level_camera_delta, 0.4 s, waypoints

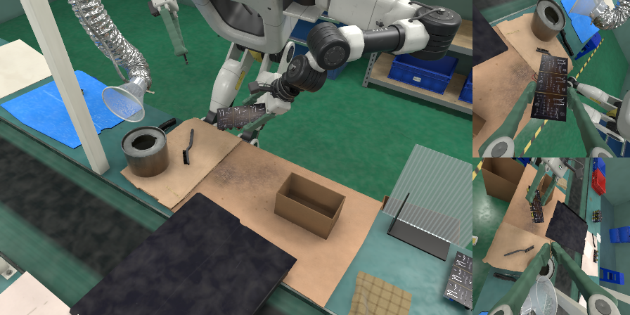R -157 529 927, 30 73 -61, -12 -60 -79, 0. L 39 682 832, -52 78 34, -2 -41 91, 67. Camera 1658, 0 72 69, 100 0 0

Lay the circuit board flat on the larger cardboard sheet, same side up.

R541460499501512453500 L534610486461498517490
